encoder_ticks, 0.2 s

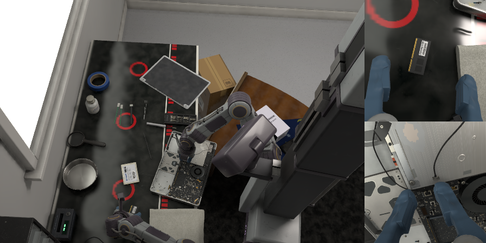R joints 147 17 15 116 23 -32 87, 369 -221 46, 1 5 -100, -99 11 0, 20. L joints 112 9 43 44 28 -70 69, 542 95 108, -3 -55 -84, -100 7 0, 72. Torso joints 305. Base. Camera 301 486 1491, 7 -53 -85, -98 -20 4
3726,2246,2219,3369,2315,1688,3040,20,3322,2151,2535,2544,2364,1254,2835,72,305,0,0,2048

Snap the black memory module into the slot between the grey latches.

3760,2232,2230,3355,2321,1643,3024,0,3316,2149,2538,2546,2364,1261,2836,44,305,0,0,2048
